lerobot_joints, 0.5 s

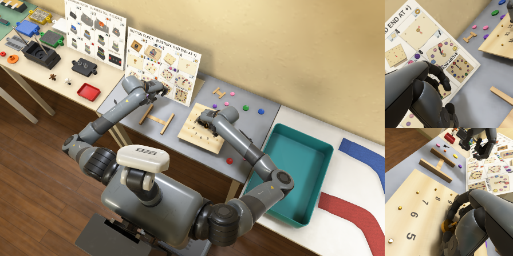R joints 55 38 -67 100 73 -51 -14, 525 55 44, 0 0 -100, 17 99 0, 11, tips 17 26 107, 25 63 108, 6 44 71, -13 40 63. L joints 0 54 -4 121 49 -69 13, 529 330 109, 0 0 -100, -96 27 0, 12, tips 17 -27 107, 26 -66 109, 6 -44 75, -13 -40 67. Torso joints 608. Base. Camera -41 -221 1283, 38 24 -89, 48 -88 -4
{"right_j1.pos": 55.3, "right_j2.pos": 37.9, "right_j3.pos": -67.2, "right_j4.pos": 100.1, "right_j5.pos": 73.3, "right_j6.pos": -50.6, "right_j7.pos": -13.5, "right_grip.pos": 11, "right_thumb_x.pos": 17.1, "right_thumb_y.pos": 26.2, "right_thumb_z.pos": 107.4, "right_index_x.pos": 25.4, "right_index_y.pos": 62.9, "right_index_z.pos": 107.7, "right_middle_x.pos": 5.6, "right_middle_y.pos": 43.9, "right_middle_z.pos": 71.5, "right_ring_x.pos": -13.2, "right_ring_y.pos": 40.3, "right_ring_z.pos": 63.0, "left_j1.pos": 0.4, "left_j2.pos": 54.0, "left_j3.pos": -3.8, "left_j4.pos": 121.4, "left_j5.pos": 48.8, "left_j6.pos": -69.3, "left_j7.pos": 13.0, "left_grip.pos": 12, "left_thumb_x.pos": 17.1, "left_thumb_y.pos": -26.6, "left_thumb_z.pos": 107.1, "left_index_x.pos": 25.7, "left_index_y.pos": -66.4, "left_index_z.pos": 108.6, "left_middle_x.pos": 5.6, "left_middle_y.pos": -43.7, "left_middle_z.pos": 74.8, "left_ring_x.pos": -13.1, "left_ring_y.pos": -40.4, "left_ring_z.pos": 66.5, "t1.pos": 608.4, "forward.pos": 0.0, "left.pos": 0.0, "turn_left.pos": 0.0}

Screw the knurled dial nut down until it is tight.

{"right_j1.pos": 42.9, "right_j2.pos": 32.3, "right_j3.pos": -66.1, "right_j4.pos": 107.7, "right_j5.pos": 23.7, "right_j6.pos": -66.7, "right_j7.pos": 51.5, "right_grip.pos": 0, "right_thumb_x.pos": 19.0, "right_thumb_y.pos": 38.4, "right_thumb_z.pos": 103.2, "right_index_x.pos": 24.5, "right_index_y.pos": 52.8, "right_index_z.pos": 103.2, "right_middle_x.pos": 5.6, "right_middle_y.pos": 43.9, "right_middle_z.pos": 66.5, "right_ring_x.pos": -13.2, "right_ring_y.pos": 40.3, "right_ring_z.pos": 59.1, "left_j1.pos": 0.5, "left_j2.pos": 54.0, "left_j3.pos": -3.9, "left_j4.pos": 121.3, "left_j5.pos": 48.8, "left_j6.pos": -69.3, "left_j7.pos": 13.0, "left_grip.pos": 12, "left_thumb_x.pos": 17.1, "left_thumb_y.pos": -26.5, "left_thumb_z.pos": 107.1, "left_index_x.pos": 25.9, "left_index_y.pos": -66.5, "left_index_z.pos": 108.7, "left_middle_x.pos": 5.6, "left_middle_y.pos": -43.5, "left_middle_z.pos": 75.1, "left_ring_x.pos": -13.2, "left_ring_y.pos": -39.9, "left_ring_z.pos": 66.7, "t1.pos": 607.9, "forward.pos": 0.0, "left.pos": 0.0, "turn_left.pos": 0.0}
